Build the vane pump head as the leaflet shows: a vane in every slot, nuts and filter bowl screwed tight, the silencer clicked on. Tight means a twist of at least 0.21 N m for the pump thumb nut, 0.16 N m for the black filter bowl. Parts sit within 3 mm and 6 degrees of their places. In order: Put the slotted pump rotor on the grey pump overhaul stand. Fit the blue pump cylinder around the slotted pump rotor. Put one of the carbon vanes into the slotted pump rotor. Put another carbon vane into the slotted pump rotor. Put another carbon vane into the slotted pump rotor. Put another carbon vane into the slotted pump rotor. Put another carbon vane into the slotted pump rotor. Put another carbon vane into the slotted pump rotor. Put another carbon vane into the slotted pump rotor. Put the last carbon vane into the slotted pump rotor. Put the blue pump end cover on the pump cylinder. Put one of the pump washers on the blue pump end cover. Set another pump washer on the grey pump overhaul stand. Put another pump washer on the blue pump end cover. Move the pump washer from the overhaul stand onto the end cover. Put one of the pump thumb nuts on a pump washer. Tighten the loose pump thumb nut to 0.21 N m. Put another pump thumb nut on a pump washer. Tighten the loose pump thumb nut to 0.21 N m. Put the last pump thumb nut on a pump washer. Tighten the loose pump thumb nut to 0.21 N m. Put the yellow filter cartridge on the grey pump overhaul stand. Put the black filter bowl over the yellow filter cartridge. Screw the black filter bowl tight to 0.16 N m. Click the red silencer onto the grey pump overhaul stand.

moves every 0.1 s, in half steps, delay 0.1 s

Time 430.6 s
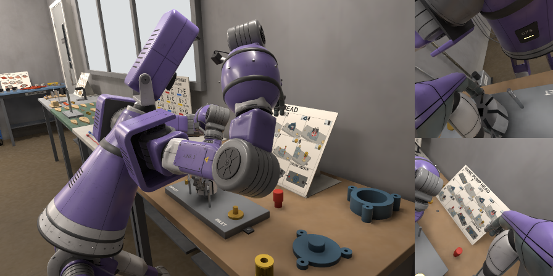C517 R532547446500600500558500582096t515488623i521606624m504606625r487607622e513554377 L490608480504600498545500590064t517492625i524414626m507412625r489457556e478582566

L501508503
L501508503t501461491
L501508503
L501508503
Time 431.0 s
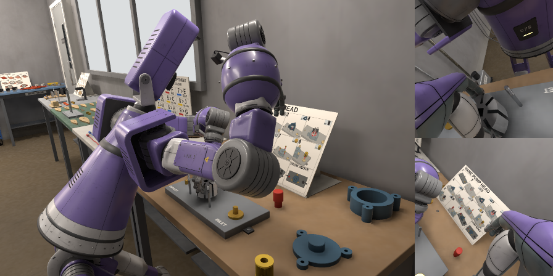C517 R532547446500600500558500582096t515488623i521606624m504606625r487607622e513554377 L490610480504600498545500589064t516492625i524414626m507412625r489457556e477584566

L501508503
L499508502
L499508502
L499506502
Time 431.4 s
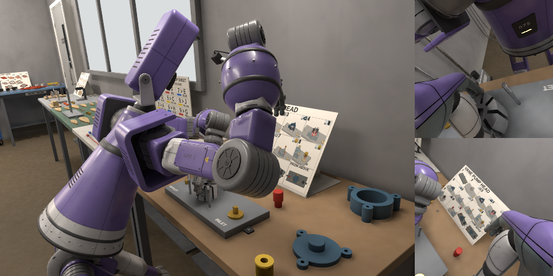C517 R532547446500600500558500582096t515488623i521606624m504606625r487607622e513554377 L490613480504600498545500590064t516492625i524414626m507412625r489457556e477585566

L500504500
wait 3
Rt500499500i500502500
Rt500493497i500508496m500505498r500502499
Rt500485492i500515492m500513493r500509495
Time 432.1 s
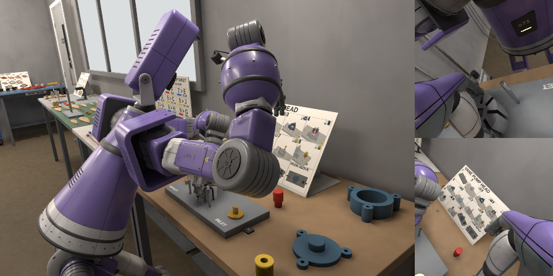C517 R532547446500600500558500582096t515488623i521606624m504606625r487607622e513554377 L490614480504600499544500590064t516492625i524414626m507412625r489457556e476586566

Rt501481488i500520487m500516489r500517489
Rt500482486i500519486m500515488r500518487
Rt499490491i500512489m500511491r500511491
Rt500496495m500508493r500508493
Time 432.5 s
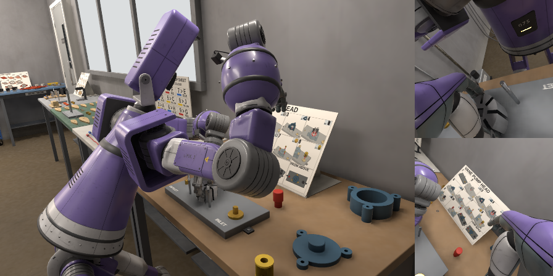C517 R532547446500600500558500582096t515466610i521626611m504624613r487624610e513554377 L490614480504600499544500590064t516492625i524414626m507412625r489457556e476586566

Rt500499498i500502497r500505496
hold
L500494500
hold
